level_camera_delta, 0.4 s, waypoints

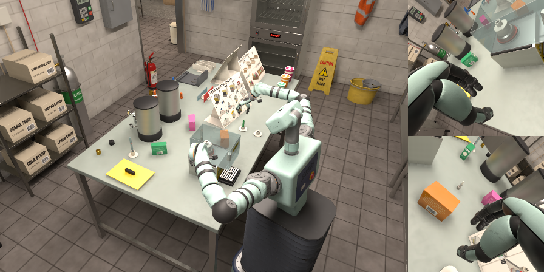R 268 1111 1691, 2 100 -5, -100 2 4, 38, tips 13 14 105, 18 65 105, 3 65 105. L -44 993 1033, 0 100 0, 34 0 -94, 30, tips 12 -18 104, 18 -61 105, 3 -61 105. Base. Camera 1314, 0 61 79, 100 0 0

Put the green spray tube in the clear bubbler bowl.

R521560569505524501500t500499500m500500500 L500500500500500500499t500500500i501500500m500500500
